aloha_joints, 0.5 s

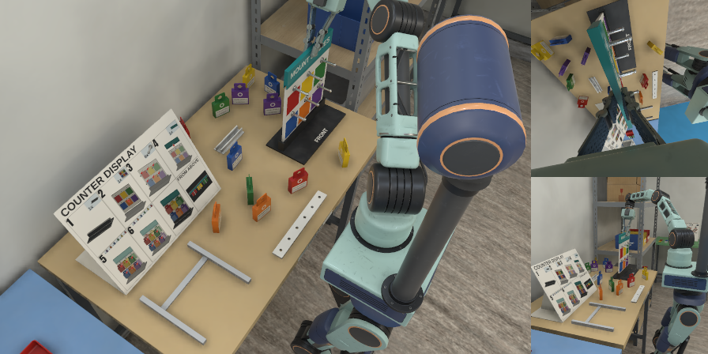R joints 61 50 26 49 -1 100 51, 448 -375 1146, 2 41 -91, -100 2 -1, 12. Torso joints 416. Base. Camera -75 672 2018, 34 -52 -79, -84 -55 0
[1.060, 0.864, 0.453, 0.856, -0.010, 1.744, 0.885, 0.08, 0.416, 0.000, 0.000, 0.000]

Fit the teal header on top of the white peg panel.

[1.065, 0.865, 0.449, 0.891, -0.009, 1.710, 0.877, 0.00, 0.416, 0.000, 0.000, 0.000]
